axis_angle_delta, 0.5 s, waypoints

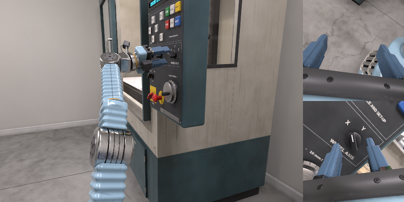R 470 -552 1222, 9 -99 13, -58 5 81, 47. L 377 283 966, 40 -66 -64, -86 -51 -1, 94. Camera -277 -219 1227, 92 -34 -22, -35 -94 -2

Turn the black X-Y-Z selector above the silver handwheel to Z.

right position: 0.4 -2.3 0.6; rotation: -0.76 -0.07 0.65 0.4
left position: 0.0 0.0 -0.1
